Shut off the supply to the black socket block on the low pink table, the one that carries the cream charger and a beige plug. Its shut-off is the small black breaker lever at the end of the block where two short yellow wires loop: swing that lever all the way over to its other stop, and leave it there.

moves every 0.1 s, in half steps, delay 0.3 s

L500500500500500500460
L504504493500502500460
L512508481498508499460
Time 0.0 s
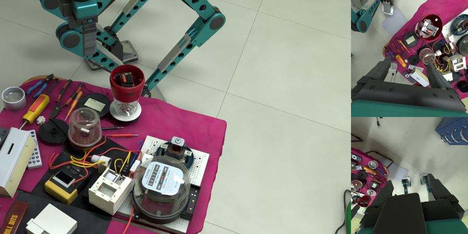C549 R384676545500600500456500590094e384627618 L464699476500600500544500410094e533617477

L524518458496516500460
L539528435494526498460e473428483
L546536420492532497460
L548538417492532497460
L548542419492532497460e506516502
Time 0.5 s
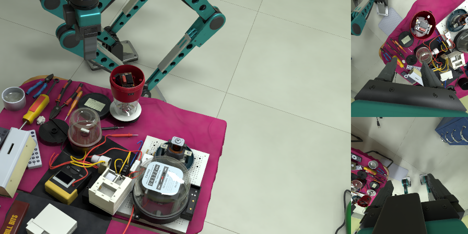C549 R384676545500600500456500590094e384627618 L470703467501600497533497406055e530607474

L548544419492532497463e516538508
L546546420492532497500e524560515
L543548421490532496500e523574519
L542556425490532496500e515580521
L541562431492532497500e504586524
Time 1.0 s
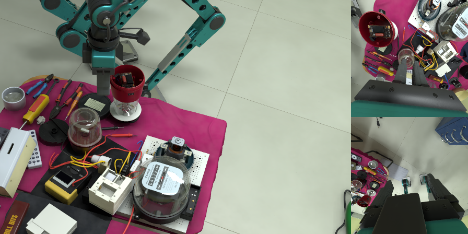C549 R384676545500600500456500590094e384627618 L482715444501599490502490401010e532613476

L532566442492530497500
L524566458492528497500
L513556472494522498500
L504538486494514498500
L499520497
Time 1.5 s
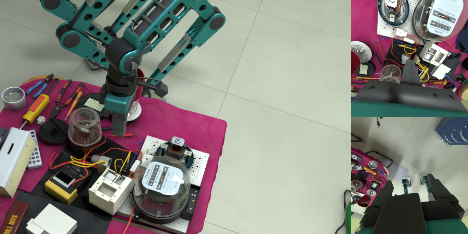C549 R384676545500600500456500590094e384627618 L492732427499599483474484405000e532635482

L500508500498502499500
hold
hold
L497502501
L498516496
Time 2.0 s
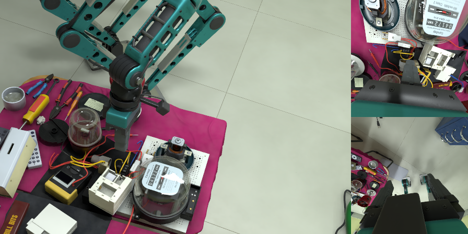C549 R384676545500600500456500590094e384627618 L493738426499598481467482407000e530641483

L497534493
L496548491
L496554491499500502500
L497550493
L499540497
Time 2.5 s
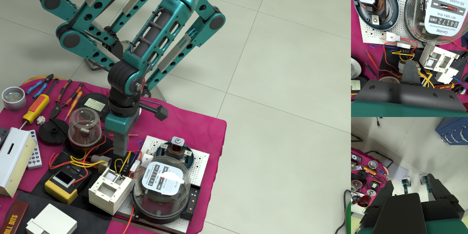C549 R384676545500600500456500590094e384627618 L492743425499598481467482407000e527644484

L500530500
L500520500
L501512503
L503508507
L505508515
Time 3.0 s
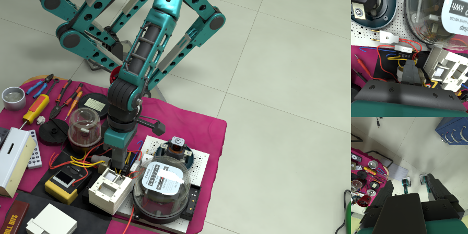C549 R384676545500600500456500590094e384627618 L492754424498598481468481407000e515655488

L508508521
L508508524
L508510521
L503508514
hold
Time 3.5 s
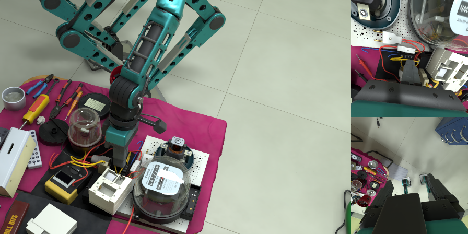C549 R384676545500600500456500590094e384627618 L493754426498598480468480407000e520654488

hold
L501492506
L501472506503500499540
L503440499500500500540
L502416501500500500540
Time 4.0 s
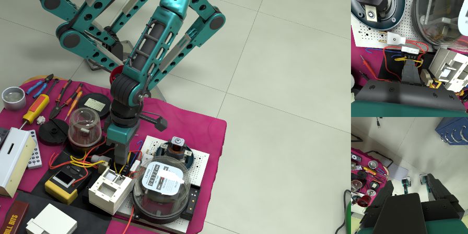C549 R384676545500600500456500590094e384627618 L493754428498598480467481407000e522653489

L500404504502500501540
L499404509503500499540
L500414512501500498540
L500428514500500500540e502392466
L499450513502500501540e488410471
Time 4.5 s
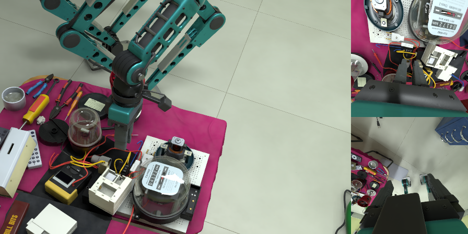C549 R384676545500600500456500590094e384627618 L494732429498598481467481407027e535633482

L498470511502500501540e482438479
L500486504502500501540e489470491
Le497492498
hold
L500500500
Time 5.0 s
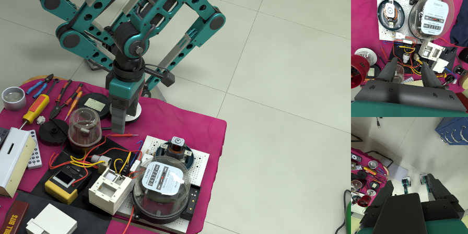C549 R384676545500600500456500590094e384627618 L494720432498598481467481407072e533613476

hold
hold
hold
hold
hold
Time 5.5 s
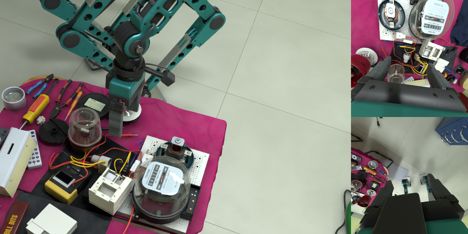C549 R384676545500600500456500590094e384627618 L494720432498598481467482407094e533613476

hold
hold
hold
hold
hold
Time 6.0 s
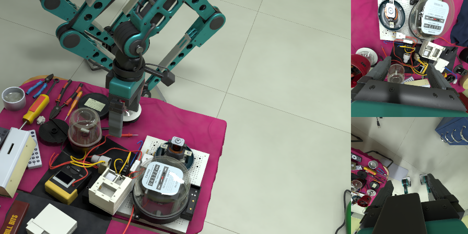C549 R384676545500600500456500590094e384627618 L494720432498598481467482407094e533613476

done
